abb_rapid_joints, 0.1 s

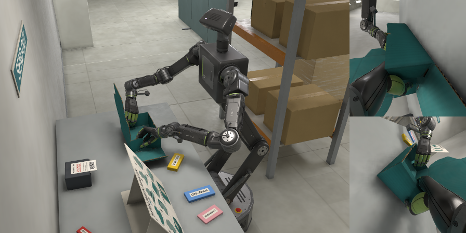R joints 41 30 -42 87 78 -64 -70, 532 -84 30, 35 14 -93, -8 99 12, 9, tips 11 40 120, 21 63 124, 4 64 123, -13 65 122, -27 67 109. L joints 37 52 -60 109 43 -26 -44, 524 146 36, 76 1 -65, -6 100 -6, 0, tips 17 -39 124, 21 -51 126, 4 -50 124, -12 -49 122, -29 -50 109. Torso joints 460. Base. Camera 792 1600 1119, -25 -81 -53, -95 31 -1
T_ROB_R: MoveAbsJ [41.4,30.2,-42.1,87.2,78.1,-63.6,-70.3], vmax, fine, tool0;
T_ROB_R: g_MoveTo 8.9;
T_ROB_R: Set_thumb [10.8,39.7,119.9];
T_ROB_R: Set_index [21.2,63.4,123.7];
T_ROB_R: Set_middle [4.4,63.8,123.1];
T_ROB_R: Set_ring [-12.7,64.8,121.8];
T_ROB_R: Set_little [-27.4,67.0,109.1];
T_ROB_L: MoveAbsJ [37.0,52.1,-59.5,109.1,42.7,-26.0,-43.9], vmax, fine, tool0;
T_ROB_L: g_MoveTo 0.0;
T_ROB_L: Set_thumb [16.7,-38.8,123.6];
T_ROB_L: Set_index [21.0,-50.6,125.5];
T_ROB_L: Set_middle [4.2,-50.2,123.5];
T_ROB_L: Set_ring [-12.0,-49.1,121.6];
T_ROB_L: Set_little [-28.8,-50.2,109.4];
Set_torso [460.4];
Set_base [0.0,0.0,0.0];

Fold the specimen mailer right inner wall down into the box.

T_ROB_R: MoveAbsJ [42.1,29.3,-42.3,84.2,80.2,-65.6,-70.7], vmax, fine, tool0;
T_ROB_R: g_MoveTo 7.7;
T_ROB_R: Set_thumb [10.9,39.8,119.1];
T_ROB_R: Set_index [21.2,61.6,123.3];
T_ROB_R: Set_middle [4.5,63.1,122.8];
T_ROB_R: Set_ring [-12.7,65.1,121.9];
T_ROB_R: Set_little [-27.5,67.3,109.1];
T_ROB_L: MoveAbsJ [36.7,52.2,-59.3,109.1,42.5,-25.6,-43.6], vmax, fine, tool0;
T_ROB_L: Set_thumb [20.8,-76.9,101.6];
T_ROB_L: Set_index [18.5,-27.0,113.0];
T_ROB_L: Set_middle [4.6,-43.0,119.7];
T_ROB_L: Set_ring [-11.3,-44.3,118.8];
T_ROB_L: Set_little [-28.0,-48.2,108.6];
Set_base [0.1,0.0,0.0];
